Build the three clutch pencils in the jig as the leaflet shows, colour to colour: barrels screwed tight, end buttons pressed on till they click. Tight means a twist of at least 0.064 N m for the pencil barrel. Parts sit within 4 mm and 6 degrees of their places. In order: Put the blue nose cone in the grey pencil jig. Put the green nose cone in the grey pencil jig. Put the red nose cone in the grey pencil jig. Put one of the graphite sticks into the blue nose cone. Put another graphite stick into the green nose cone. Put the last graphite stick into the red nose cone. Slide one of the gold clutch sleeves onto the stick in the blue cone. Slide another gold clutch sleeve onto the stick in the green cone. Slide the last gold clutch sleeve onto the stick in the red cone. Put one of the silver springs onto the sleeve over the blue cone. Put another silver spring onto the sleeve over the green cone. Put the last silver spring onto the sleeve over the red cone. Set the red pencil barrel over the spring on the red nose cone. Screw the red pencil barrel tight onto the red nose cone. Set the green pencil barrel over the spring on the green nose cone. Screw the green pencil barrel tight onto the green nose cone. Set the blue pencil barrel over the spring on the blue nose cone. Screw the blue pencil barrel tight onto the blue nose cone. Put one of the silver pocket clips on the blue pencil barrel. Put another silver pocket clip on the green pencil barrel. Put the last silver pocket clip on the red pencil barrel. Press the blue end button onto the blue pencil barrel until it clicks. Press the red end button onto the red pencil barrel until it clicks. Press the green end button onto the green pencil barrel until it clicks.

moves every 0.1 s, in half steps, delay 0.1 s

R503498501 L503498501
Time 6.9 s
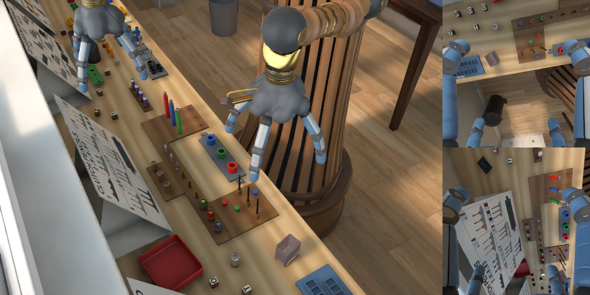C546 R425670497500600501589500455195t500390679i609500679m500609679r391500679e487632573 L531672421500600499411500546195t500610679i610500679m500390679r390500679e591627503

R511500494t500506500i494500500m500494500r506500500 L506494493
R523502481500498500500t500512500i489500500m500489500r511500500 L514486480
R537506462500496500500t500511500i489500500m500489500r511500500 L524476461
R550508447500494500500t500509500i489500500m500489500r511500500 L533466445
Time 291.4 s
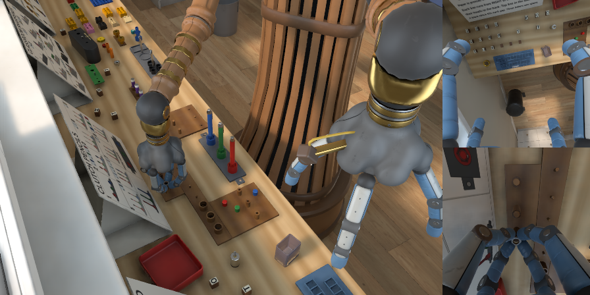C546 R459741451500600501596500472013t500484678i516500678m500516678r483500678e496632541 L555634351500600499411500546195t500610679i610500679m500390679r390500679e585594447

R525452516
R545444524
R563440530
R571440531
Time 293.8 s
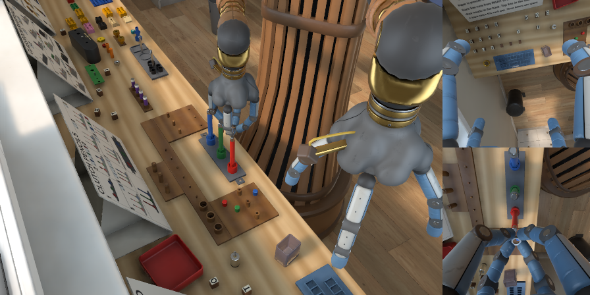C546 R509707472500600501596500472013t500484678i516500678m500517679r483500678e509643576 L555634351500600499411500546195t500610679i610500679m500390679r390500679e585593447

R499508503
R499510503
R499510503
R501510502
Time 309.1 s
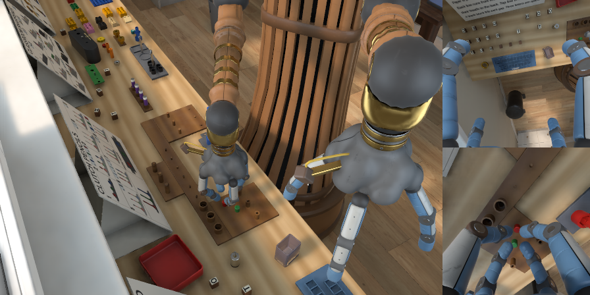C546 R501739438499600501591500540025t500478678i522500678m500522679r478500679e509641539 L555644351500600499411500546195t500610679i610500679m500390679r390500679e585604447

R500524504
R500530506
R500530504
R500526504
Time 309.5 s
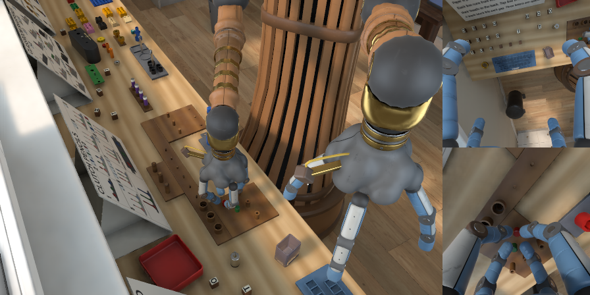C546 R501745438499600501591500540025t500478678i522500678m500522679r478500679e508640536 L555644351500600499411500546195t500610679i610500679m500390679r390500679e585604447

R500516504t500502500i498500500m500498500r502500500
R500508504t500504500i496500500m500495500r504500500
Rr505500500
Rt500504500i496500500m500495500r505500500
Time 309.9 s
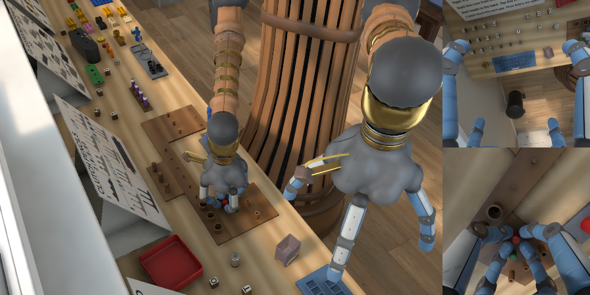C546 R501749439499600501591500540020t500480678i520500679m500520679r480500679e508640536 L555644351500600499411500546195t500610679i610500679m500390679r390500679e585604447

Rt500504500i495500500m500495500r505500500
Rm500495500r505500500
R499496503500502500500t500504501i495500500m500495500r505500500
R499480503500512500500t500501499i497500498m500497498r503500498
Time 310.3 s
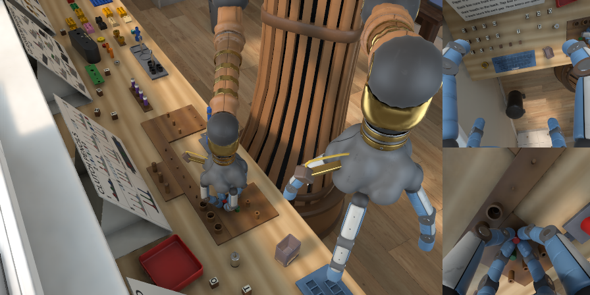C546 R501748439499600501591500540013t500484679i517500679m500516679r484500679e508640536 L555644351500600499411500546195t500610679i610500679m500390679r390500679e585604447

R500462504500522500500t500506496i490500494m500490494r510500494
R501438515500524500500t500510493i484500490m500484489r516500489e512512525
R504420526500524500500t500511493i483500490m500482489r518500489
R507412540500526500500m500483490r517500490
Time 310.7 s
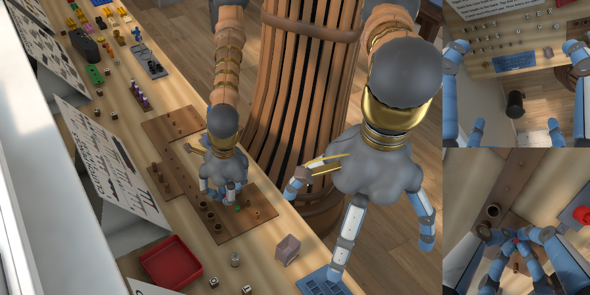C546 R501740440499600501596500528010t500485678i515500678m500514679r486500678e510642540 L555644351500600499411500546195t500610679i610500679m500390679r390500679e585604447

R509412552502526499500
R514416565502526499500
R513422574502526499500
R513436579502526499500
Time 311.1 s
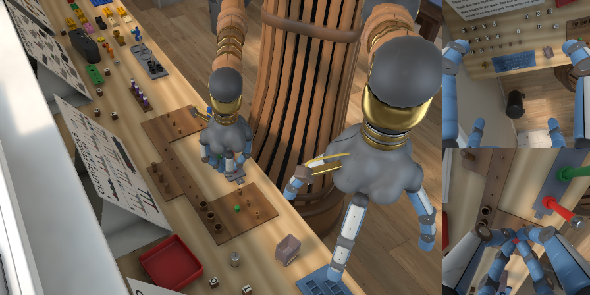C546 R504719453499600499600501506009t500485678i515499678m501514678r486500678e511650559 L555644351500600499411500546195t500610679i610500679m500390679r390500679e585603447

R512452577504526499500
R512470570504526499500
R511484558502526499500
R507500540502526499500
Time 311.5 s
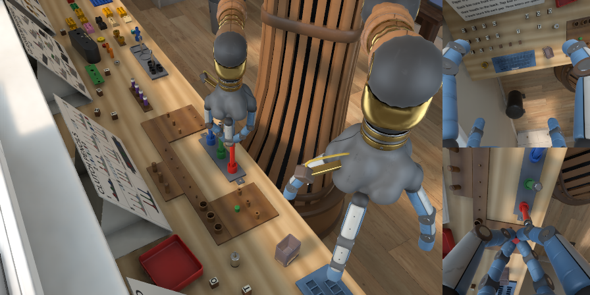C546 R507710467499600500599501488009t500485678i515499678m501514678r486500678e510652570 L555644351500600499411500546195t500610679i610500679m500390679r390500679e585603447

R504510522502524499500
R502508510502514499500
hold
R499500503
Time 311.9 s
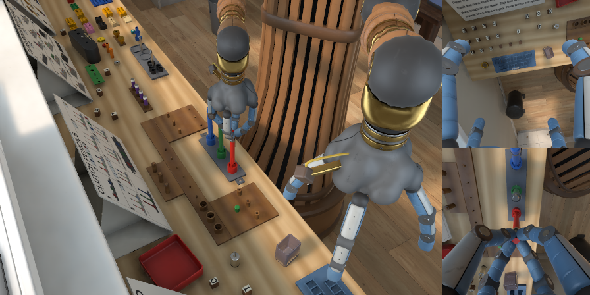C546 R508711472500600500596501472009t500485678i515499678m501514678r486500678e509653575 L555644351500600499411500546195t500610679i610500679m500390679r390500679e585603447

hold
hold
hold
R501500502
R501506502
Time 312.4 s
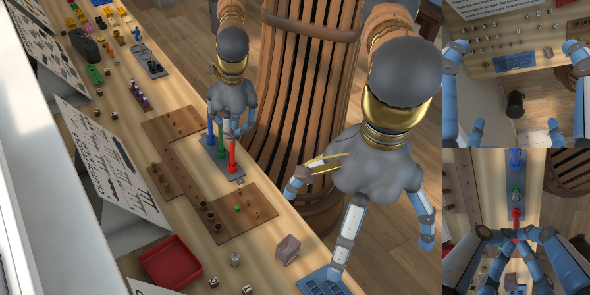C546 R508711472500600501596501472009t500485678i515499678m501514678r486500678e509653575 L555644351500600499411500546195t500610679i610500679m500390679r390500679e585603447

R499508503
R499508503
R499506503
R499508503
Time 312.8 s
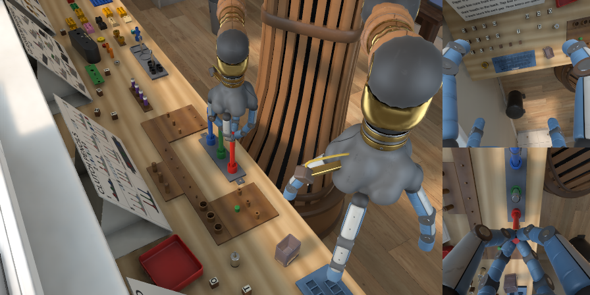C546 R508713472500600501596501472009t500485678i515499678m501514678r486500678e509653575 L555644351500600499411500546195t500610679i610500679m500390679r390500679e585603447

R499508503
R499506503
R499506503
R499506503
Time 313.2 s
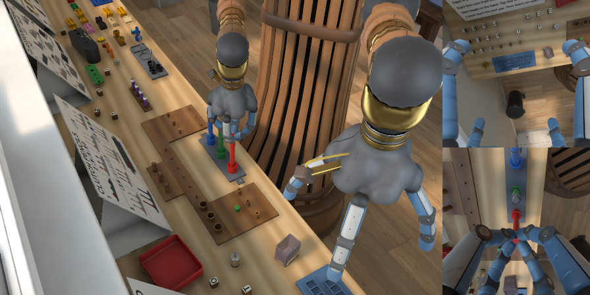C546 R508715472500600501596501472009t500485678i515499678m501514678r486500678e509653575 L555644351500600499411500546195t500610679i610500679m500390679r390500679e585603447

R499508503
R499508503
R499498503
hold
hold
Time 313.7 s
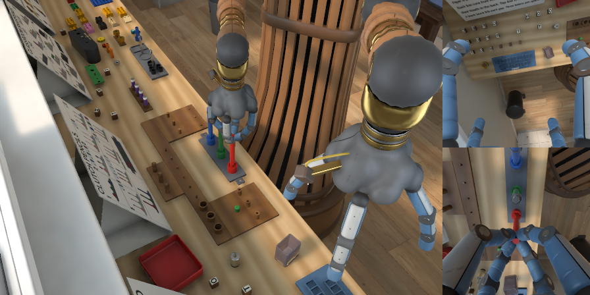C546 R508715472500600501596500472009t500485678i515499678m501514678r486500678e509653575 L555644351500600499411500546195t500610679i610500679m500390679r390500679e585603447

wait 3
Rt500506497i491500495m499491495r509500495
R499502503t500501500i499500500m500499500r501500500
Rt500499500i501500500m500501500r499500500
R500500504t500498500i502500500m500502500r499500500
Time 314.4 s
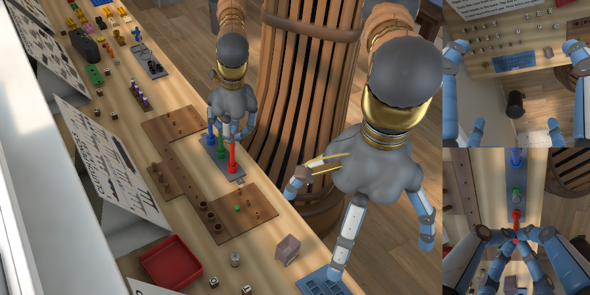C546 R508715472500600501596500472012t500484678i516499679m500515679r485500679e509653575 L555644351500600499411500546195t500610679i610500679m500390679r390500679e585603447

Rt500498499i502500499m500502499r498500499
Rt500497500i503500500m500502500r498500500
R499496503t500495500i506500500m500506500r493500500
R499490503t500496501
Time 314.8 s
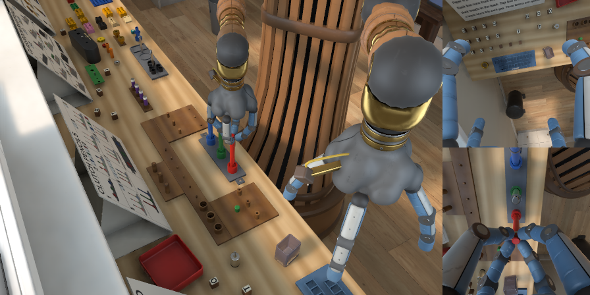C546 R508715472500600501596501472016t500481678i518499678m500517678r483500678e509653575 L555644351500600499411500546195t500610679i610500679m500390679r390500679e585603447

R499476503500502500500
R500464500
R503462490500502500500i501501501
R503470475500502500500
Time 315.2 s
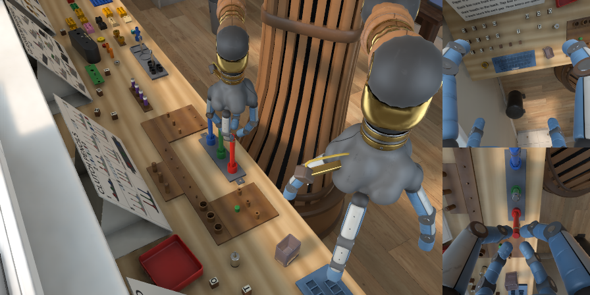C546 R508709472500600501596500471024t500478679i523499678m500522678r477500678e509653575 L555644351500600499411500546195t500610679i610500679m500390679r390500679e585603447

R505494456500504500500m500501500
R504518437
R504538426500502500500
R505552421500502500500
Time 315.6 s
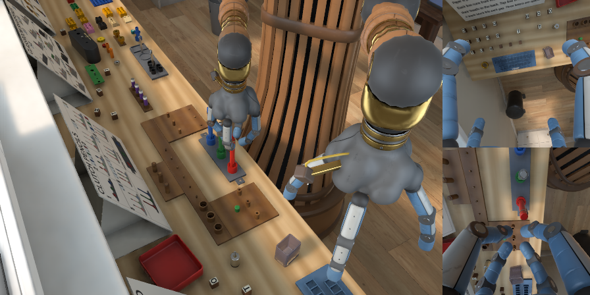C546 R509710460500600501595501469025t500478679i523500679m500523678r477500678e511651565 L555644351500600499411500546195t500610679i610500679m500390679r390500679e585603447

R505562421500504500500
R506568425
R504570437496502500500
R504566447496504500500
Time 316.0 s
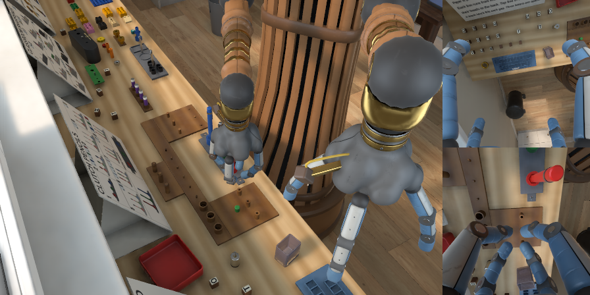C546 R510725442500600503594501467025t500478679i523500679m500523678r477500679e513645547 L555644351500600499411500546195t500610679i610500679m500390679r390500679e585604447

R503558463
R502546478496502500500
R500534489496502500500
R500520496496504501500
